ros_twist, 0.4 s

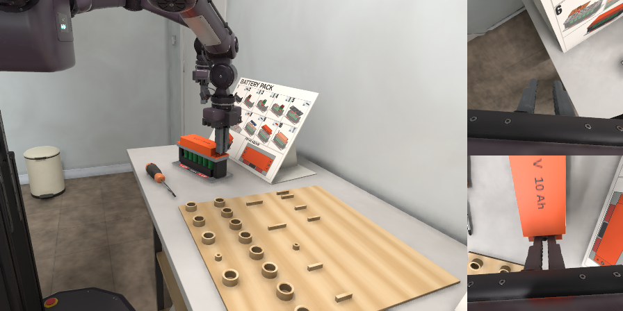R 525 -52 100, 0 -1 -100, 86 51 0, 7. L 540 340 171, 0 0 -100, -37 -93 0, 23. Base. Camera 326 -893 389, 26 91 -34, 97 -26 5

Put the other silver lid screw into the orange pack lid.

right_twist: {linear: {x: 0.001, y: -0.002, z: -0.013}, angular: {x: 0.00, y: 0.00, z: 0.00}}
right_gripper: {position: 0.000}
left_twist: {linear: {x: 0.000, y: 0.000, z: 0.000}, angular: {x: 0.00, y: 0.00, z: 0.00}}
left_gripper: {position: 0.023}
cmd_vel: {linear: {x: 0.000, y: 0.000}, angular: {z: 0.000}}
